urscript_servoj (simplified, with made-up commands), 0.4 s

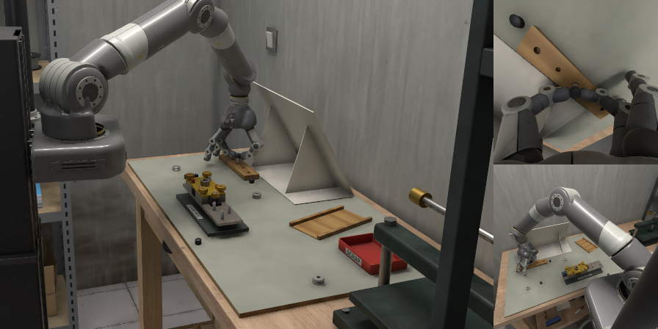R joints -32 61 19 70 -38 60 -102, 561 465 49, 1 0 -100, -77 64 0, 15, tips 0 -22 157, 30 96 175, 0 16 160, -30 95 176. Torso joints 883. Base. Camera 55 -1498 707, 25 91 -32, 97 -25 3
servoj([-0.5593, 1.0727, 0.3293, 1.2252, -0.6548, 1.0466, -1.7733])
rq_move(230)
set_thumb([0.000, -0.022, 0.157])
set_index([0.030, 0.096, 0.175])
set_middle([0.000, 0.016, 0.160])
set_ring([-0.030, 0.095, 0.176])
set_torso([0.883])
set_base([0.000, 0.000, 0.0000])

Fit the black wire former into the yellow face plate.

servoj([-0.5553, 1.0425, 0.3341, 1.2307, -0.6554, 1.0766, -1.7884])
rq_move(255)
set_thumb([0.000, -0.016, 0.155])
set_index([0.030, 0.094, 0.177])
set_middle([0.000, 0.008, 0.155])
set_ring([-0.030, 0.094, 0.177])
set_base([0.000, 0.000, 0.0001])
